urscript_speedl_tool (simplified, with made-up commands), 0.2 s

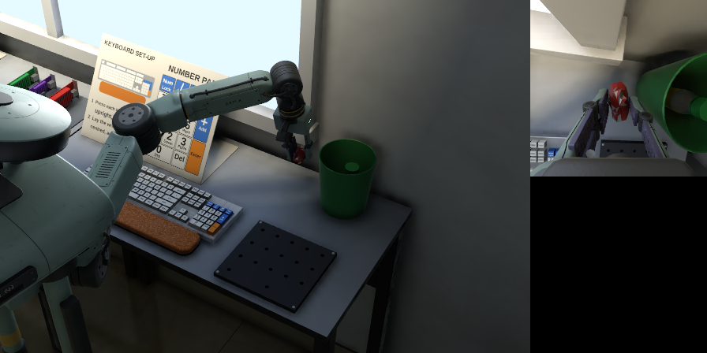R 101 1231 1535, 17 97 14, 90 -10 -41, 33. Base. Camera 2169, 1 65 76, 100 -1 0

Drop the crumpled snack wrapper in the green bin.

speedl(in_tool([0.060, 0.132, -0.188, -0.28, 0.40, 0.02]), a=5)
rq_move(195)
set_base([0.000, 0.000, 0.00])
